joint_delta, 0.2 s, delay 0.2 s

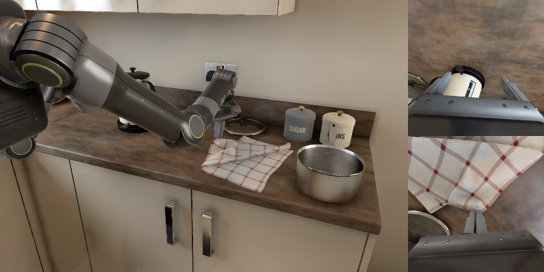R joints 42 25 64 30 -100 -54, 646 -345 48, 11 12 -99, -82 58 -2, 2. L joints 24 -12 116 -2 -111 4, 536 108 118, 43 -20 -88, 9 98 -18, 110. Torso joints 818. Camera -306 -691 500, 84 35 -41, 39 -92 0

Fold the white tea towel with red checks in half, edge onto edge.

R394658672774542589499 L500501499501501500500
